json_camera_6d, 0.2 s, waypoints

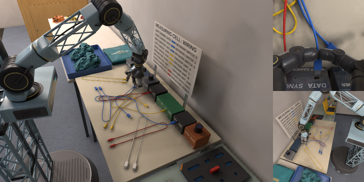R -5 -39 1457, -11 77 62, -41 -61 68, 0, tips 0 -12 158, 30 94 176, 0 8 160, -30 101 174. Base. Camera 909, 1 -79 -62
{"arm": {"position": [-0.005, -0.039, 1.457], "rotation": [-0.906, 0.180, -0.382, -0.408, -0.608, 0.681], "gripper": 0.000, "thumb": [0.000, -0.012, 0.158], "index": [0.030, 0.094, 0.176], "middle": [0.000, 0.008, 0.160], "ring": [-0.030, 0.101, 0.174]}, "base": [0.000, 0.000, 0.000]}

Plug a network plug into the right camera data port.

{"arm": {"position": [0.002, -0.042, 1.458], "rotation": [-0.909, 0.178, -0.376, -0.400, -0.623, 0.673], "gripper": 0.000, "thumb": [0.000, -0.006, 0.154], "index": [0.030, 0.095, 0.176], "middle": [0.000, -0.004, 0.153], "ring": [-0.030, 0.100, 0.174]}, "base": [0.000, 0.000, 0.000]}
